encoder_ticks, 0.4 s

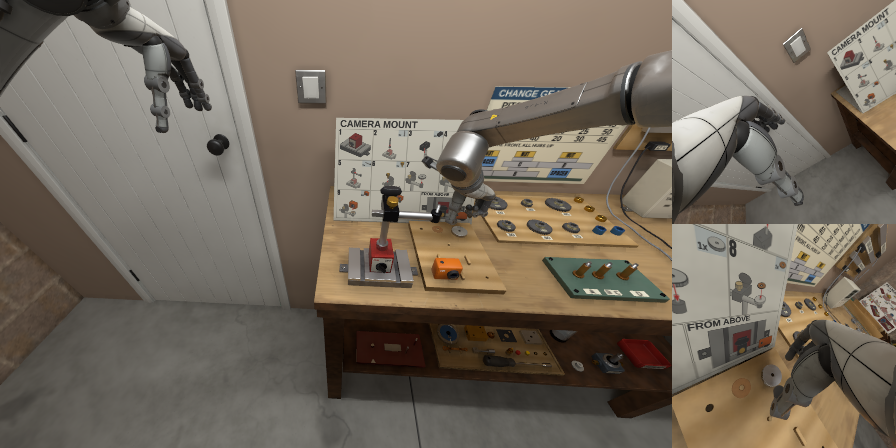R joints 111 53 -125 84 -94 69 -69, 688 -306 58, -1 0 -100, 49 -87 0, 29, tips 15 19 123, 16 82 124, 7 47 80, -11 43 71. L joints 74 69 -24 119 80 -109 58, 586 292 354, 0 0 -100, -100 0 0, 104, tips 9 10 133, 25 -112 135, 7 -113 135, -11 -113 131. Torso joints 647. Base. Camera 141 5 485, 77 4 -64, 5 -100 0
3314,2646,626,3005,976,2836,1267,29,15,19,123,16,82,124,7,47,80,-11,43,71,2894,2828,1774,3401,2956,803,2713,104,9,10,133,25,-112,135,7,-113,135,-11,-113,131,647,0,0,2048

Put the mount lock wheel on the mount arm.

3296,2650,619,2996,961,2816,1269,30,14,19,122,16,82,124,7,47,80,-11,43,71,2894,2828,1774,3401,2956,802,2713,104,9,10,133,25,-112,135,7,-113,135,-11,-113,131,647,0,0,2048
